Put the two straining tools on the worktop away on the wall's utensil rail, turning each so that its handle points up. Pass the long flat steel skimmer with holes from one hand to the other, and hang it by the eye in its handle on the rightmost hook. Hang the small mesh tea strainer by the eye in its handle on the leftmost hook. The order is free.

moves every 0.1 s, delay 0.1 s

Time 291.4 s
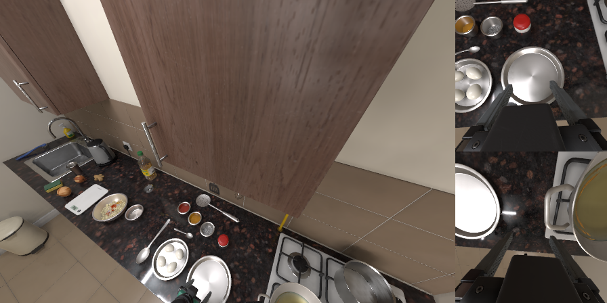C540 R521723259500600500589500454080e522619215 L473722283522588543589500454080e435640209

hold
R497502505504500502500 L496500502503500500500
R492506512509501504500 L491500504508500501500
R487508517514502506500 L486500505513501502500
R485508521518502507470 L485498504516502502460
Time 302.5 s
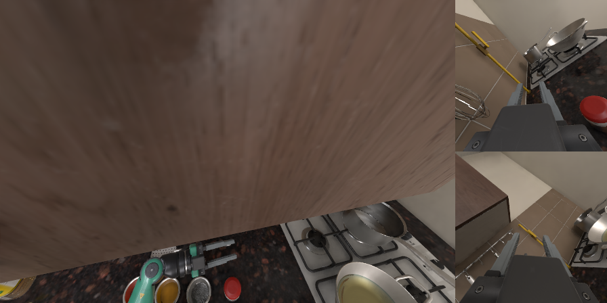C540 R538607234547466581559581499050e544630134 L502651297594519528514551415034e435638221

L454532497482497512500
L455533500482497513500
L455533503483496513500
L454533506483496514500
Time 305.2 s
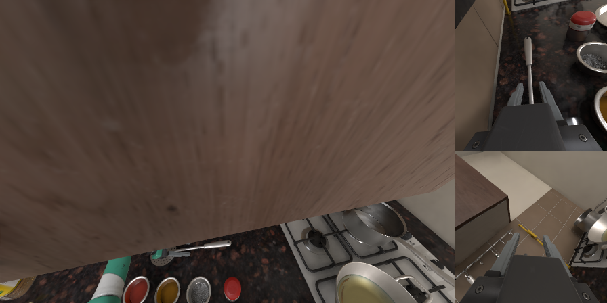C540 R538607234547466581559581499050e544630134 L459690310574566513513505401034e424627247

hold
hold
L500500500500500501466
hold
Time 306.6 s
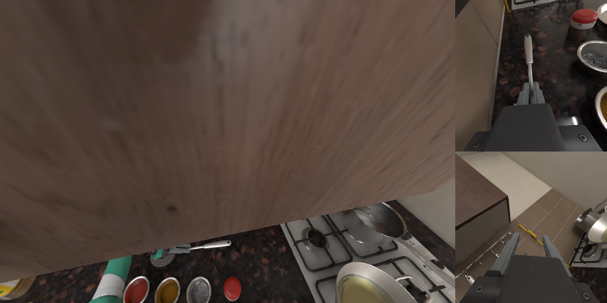C540 R538607234547466581559581499050e544630135 L459688310573567514514505401008e425629245

L506470472
L508465463
L508464462
L506475472
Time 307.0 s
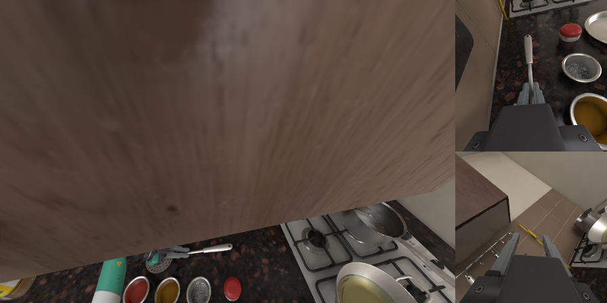C540 R538607234547466581559581499050e543630134 L460678300572568515514506401008e428635231

L503487486
hold
hold
hold
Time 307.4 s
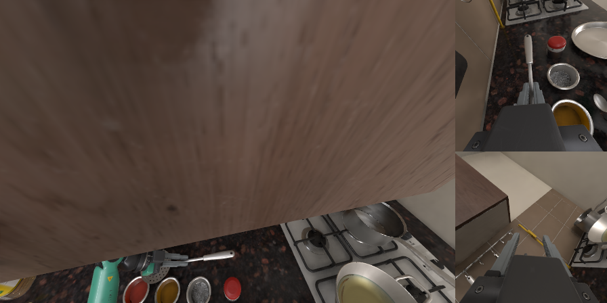C540 R538607234547466581559581499050e544630135 L461673295573567514514505401008e429636229

R503498499502501501500 L517491497499503496500
R507497498504502502500 L534481494499507491500
R510495497506503503500 L548472491498510488500
R511494496507503503500 L552468488497511486500
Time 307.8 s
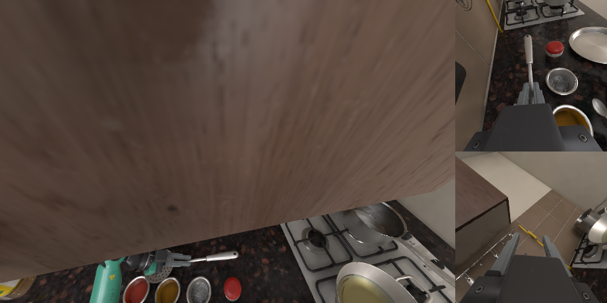C540 R540606234549465580558581501050e542630134 L469669294578562509509504400008e430635230

R512493496507503503500 L554466485496511486500
R512493496507503503500 L554464482495511486500
R512493497508503503500 L554462480493511486500
R512493497508503503500 L553460479492512486500
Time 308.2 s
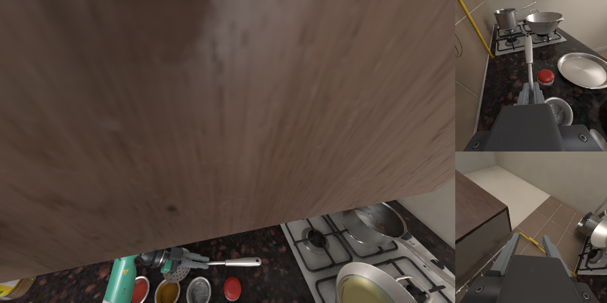C540 R544604232553460574555583506050e539631133 L488657288587549495496498400008e434634233

R512493497508503503500 L552459477490512487500
R513493497507503503500 L550459476489512489500
R513492498508503503500 L549458475487512491500
R513492498508503503500 L549458475486512492500
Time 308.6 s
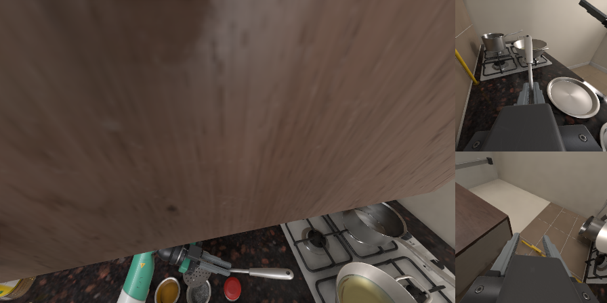C540 R548601231558455568552584512050e535632133 L506643280591535477480488403008e439632238

R512493498508503503500 L548457474484511494500
R512493498508503503500 L548458474483511496500
R512493498508503503500 L547458475483511498500
R512493498508503503500 L547458475483511500500
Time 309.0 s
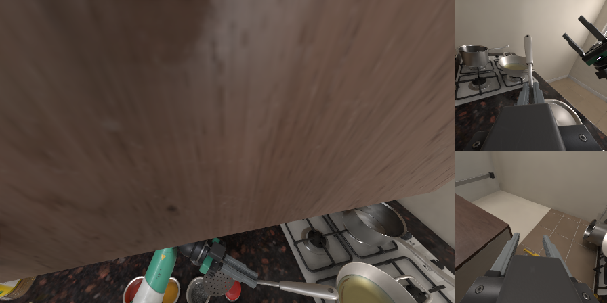C540 R553599230562451561549585519050e531633135 L524628271588523459466472410008e448628244

R512494498507503503500 L547459475482510503500
R512494498507503503500 L547460474482510505500
R512495498508503503500 L547461472483511507500
R512495497508503502500 L546462470484511508500
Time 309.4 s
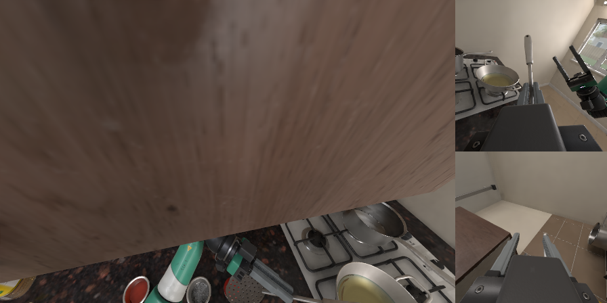C540 R557597230566448554547585525050e528634138 L541614262581516444456452424008e461620250

R511495497508503502500 L543463467485512510500
R511495496507503502500 L540464465486512511500
R510495497508503503500 L537465462487512511500
R510495497507503503500 L533467460489512511500
